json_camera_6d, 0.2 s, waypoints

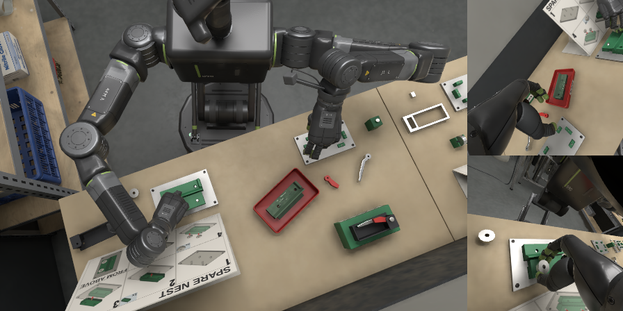R -183 157 944, 0 23 97, 31 -92 22, 22, tips 15 26 124, 24 62 125, 6 64 125, -10 41 64, -21 40 58. L 204 -44 851, 0 23 97, 9 -97 23, 52, tips 15 -13 124, 23 -80 125, 6 -81 125, -10 -41 66, -21 -39 59. Base. Camera 1009, 0 -23 -97
{"right": {"position": [-0.183, 0.157, 0.944], "rotation": [-0.949, -0.306, 0.072, 0.314, -0.924, 0.218], "gripper": 0.022, "thumb": [0.015, 0.026, 0.124], "index": [0.024, 0.062, 0.125], "middle": [0.006, 0.064, 0.125], "ring": [-0.010, 0.041, 0.064], "little": [-0.021, 0.040, 0.058]}, "left": {"position": [0.204, -0.044, 0.851], "rotation": [-0.996, -0.086, 0.019, 0.088, -0.969, 0.231], "gripper": 0.052, "thumb": [0.015, -0.013, 0.124], "index": [0.023, -0.080, 0.125], "middle": [0.006, -0.081, 0.125], "ring": [-0.010, -0.041, 0.066], "little": [-0.021, -0.039, 0.059]}, "base": [0.000, 0.000, 0.000]}

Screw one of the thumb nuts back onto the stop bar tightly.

{"right": {"position": [-0.182, 0.157, 0.944], "rotation": [-0.915, -0.393, 0.092, 0.404, -0.891, 0.209], "gripper": 0.007, "thumb": [0.016, 0.035, 0.122], "index": [0.023, 0.057, 0.123], "middle": [0.006, 0.059, 0.123], "ring": [-0.010, 0.041, 0.061], "little": [-0.021, 0.040, 0.056]}, "left": {"position": [0.204, -0.044, 0.851], "rotation": [-0.996, -0.086, 0.019, 0.088, -0.969, 0.230], "gripper": 0.052, "thumb": [0.015, -0.013, 0.124], "index": [0.023, -0.080, 0.125], "middle": [0.006, -0.081, 0.126], "ring": [-0.010, -0.041, 0.067], "little": [-0.021, -0.039, 0.059]}, "base": [0.000, 0.000, 0.000]}
